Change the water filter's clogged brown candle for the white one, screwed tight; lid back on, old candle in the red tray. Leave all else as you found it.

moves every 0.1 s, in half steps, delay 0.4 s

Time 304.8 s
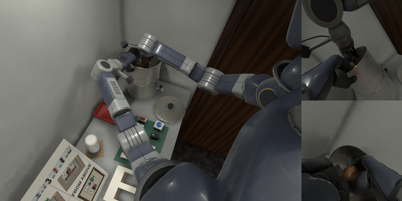C555 R508673431500600500511500599046t515519624i521581625m504579625r488575621l473589609e576640374 L494667414524589539453546425000t516461624i522446625m505445624r488435620l474423608e500643307

hold
hold
R500498497500492500500
R500498497500482500500l500499500e517500505
R500498497500472500500
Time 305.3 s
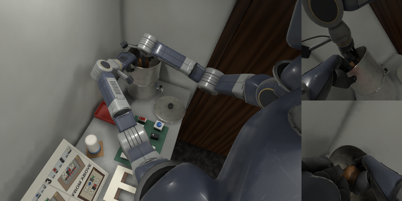C555 R508673431500600501511499599044t515521624i521581625m504579626r488573621l473587610e576640374 L494667414524589539453546425000t516461624i522446625m505445624r489435620l474424608e500643307

R502496496500466500500
R502496496500462500500
R502496496500462500500
R501494494498462501500
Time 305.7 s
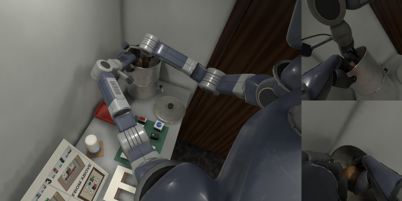C555 R508673431500600501502499600044t516521624i521581625m504578626r488573621l473586610e578641375 L494667414524589539453546425000t516461624i522446625m505445624r489435620l474424608e500643307

R501494494497462500500
R501496494500462500500
R501496494500462500500
R501494494500460500500t501535487i500476495l500499500e522494508 Lt505477490m499512494r500503499l500503500
